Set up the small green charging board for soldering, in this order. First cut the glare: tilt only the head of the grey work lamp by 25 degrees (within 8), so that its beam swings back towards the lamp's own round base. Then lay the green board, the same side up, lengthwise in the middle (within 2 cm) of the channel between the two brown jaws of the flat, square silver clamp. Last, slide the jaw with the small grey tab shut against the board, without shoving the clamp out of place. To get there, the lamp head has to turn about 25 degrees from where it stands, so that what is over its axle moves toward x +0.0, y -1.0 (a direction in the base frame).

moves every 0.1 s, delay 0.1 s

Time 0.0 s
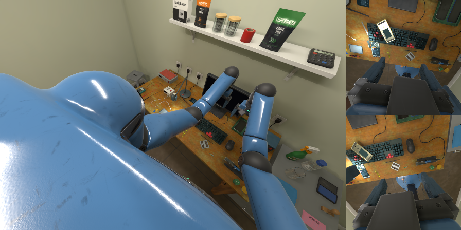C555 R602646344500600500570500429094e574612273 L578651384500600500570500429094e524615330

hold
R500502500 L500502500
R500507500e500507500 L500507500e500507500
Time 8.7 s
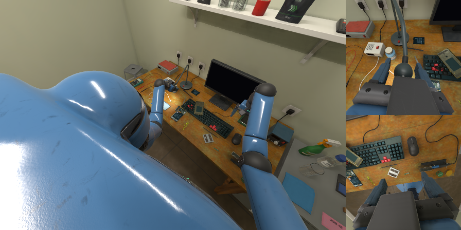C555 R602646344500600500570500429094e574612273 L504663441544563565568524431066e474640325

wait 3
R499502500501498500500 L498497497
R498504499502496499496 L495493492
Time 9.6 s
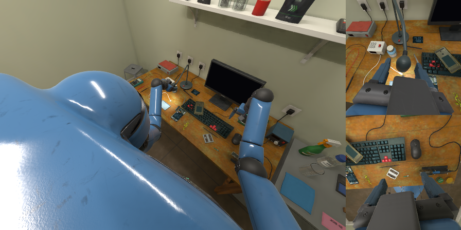C555 R600651343503600508581502442084e572620267 L498655433543563565568524431066e472644319

R492520492502482498500 L482474474
R492521492500482498494 L485479478
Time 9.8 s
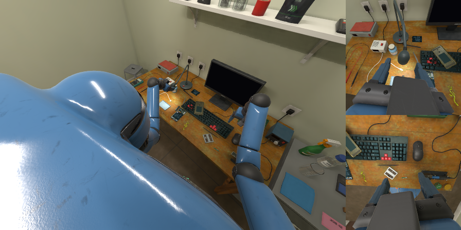C555 R598656341504599510588502453079e570624264 L494649427543563565569524431066e470645316

R492522492499482498500 L490485485
R492521492498482499495 L495491491
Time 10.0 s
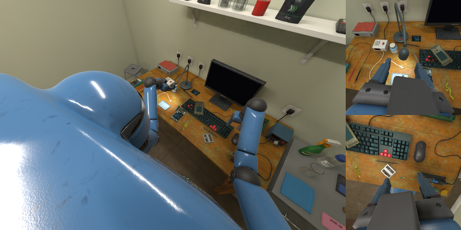C555 R596661339504599510594500466073e569627262 L492646423543563565568524431066e470646315

R492521492498482499500 L498496496
R492521492498482499495
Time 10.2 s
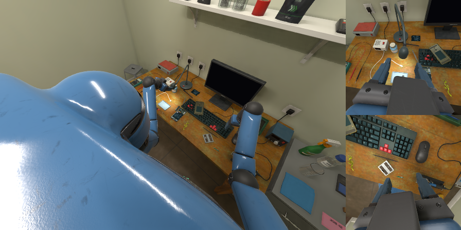C555 R595665337503600509598499480068e568629260 L491645422544563565568524431066e469646314

R492520491498481499500
R492520490498481499494
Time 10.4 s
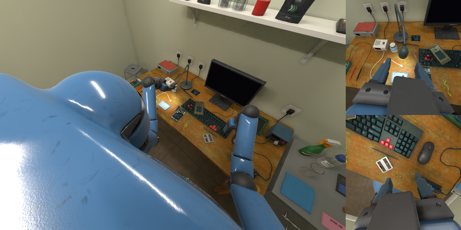C555 R593670335503600508600498494063e566631258 L491645422544563565568524431066e469646314

R492520490498482499500
R492520490497482500495
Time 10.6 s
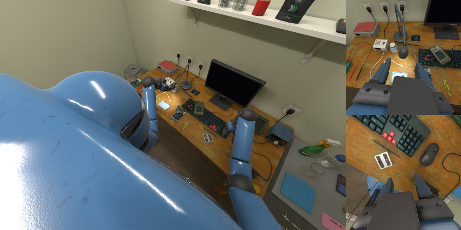C555 R592674334502600507600497505057e566632257 L491645422544563565568524431066e469646314

R492520491497482500500
R492520491498482500494
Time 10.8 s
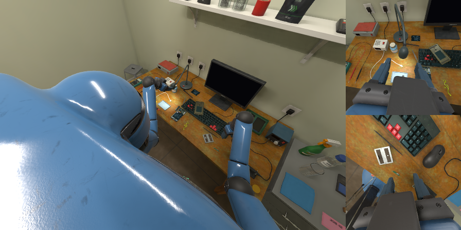C555 R590678332502600505598498519052e565634255 L491645422544563565568524431066e469646314

R492519491498482500500
R492519491498482500495
